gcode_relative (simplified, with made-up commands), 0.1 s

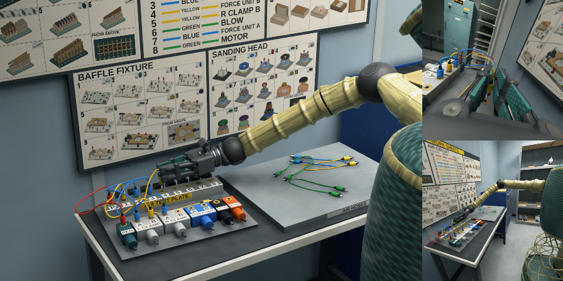R 941 28 110, 24 97 -9, 97 -25 -1, 13. Base. Camera -415 922 931, 72 -57 -41, -63 -78 -2

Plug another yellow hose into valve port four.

G91 G1 X0.0 Y0.0 Z0.0 A0.0 B0.0 C0.0 S0.4
